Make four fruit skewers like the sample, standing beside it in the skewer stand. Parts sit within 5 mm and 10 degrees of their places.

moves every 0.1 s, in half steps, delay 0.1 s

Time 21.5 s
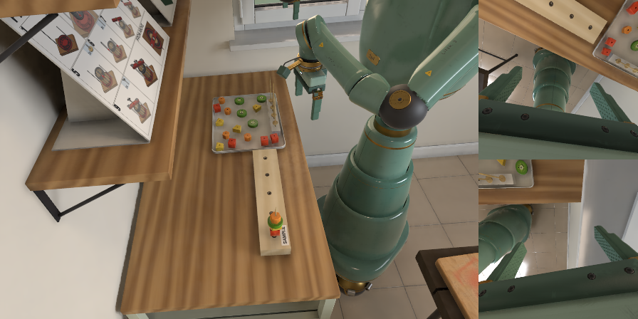C546 R543659607499600499475500597110e532606536 L538661454499600500475500597110e576617393

hold
L494498493503506505500
L485498483507516513500
R502498500 L484498475511524518500
L481496472511526520500
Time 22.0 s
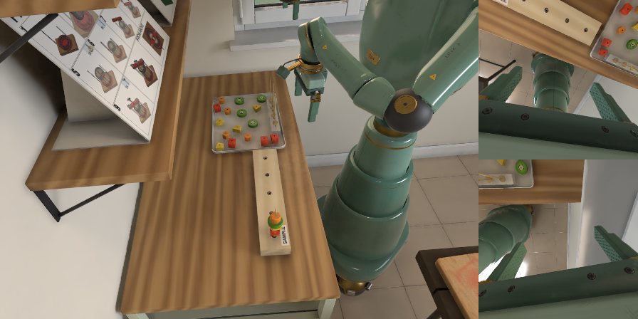C546 R542659607500600499475500597110e532606536 L536661452494600504483495598110e579618391

L481496474511526520500
L482496476511524520500
R500500500 L482498476512526522500
L481498474512526522500
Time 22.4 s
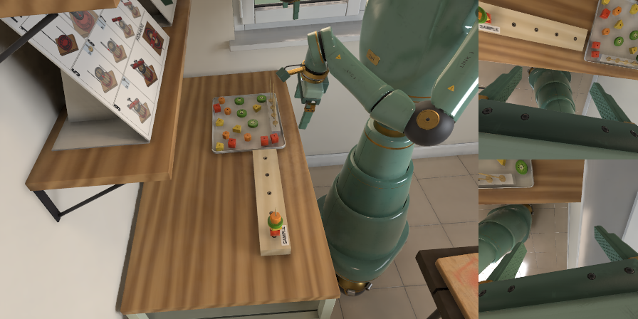C546 R543659607500600499475500597110e531606536 L532660446481597515504485599110e587622384

L481496472511526520500
L481494472511526520500
L481496474511524520500
L482496476511524520500
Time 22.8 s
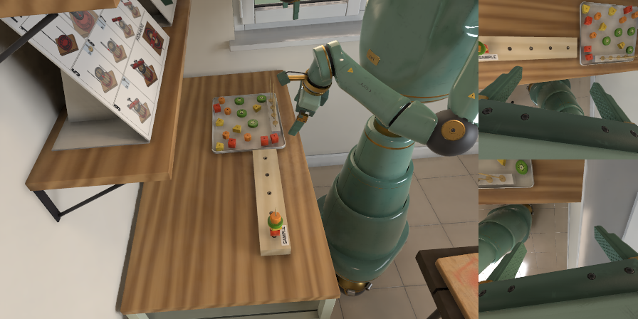C546 R543659607500600499475500597110e531606536 L528659440471591528526479594110e596623378

L482494476511526520500
L482494476512526522500
L482494476512524522500
L481496474511526520500
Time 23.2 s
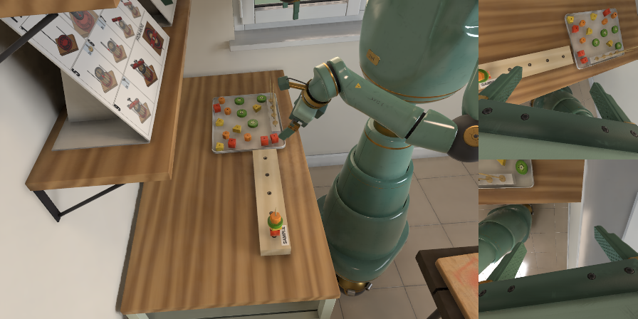C546 R543659607500600499475500597110e531606536 L524658435464583542546477586110e602622373

L482494476511526520500
L486494475511526520500e521502493
L486494475512526522500
L486494477512524522500
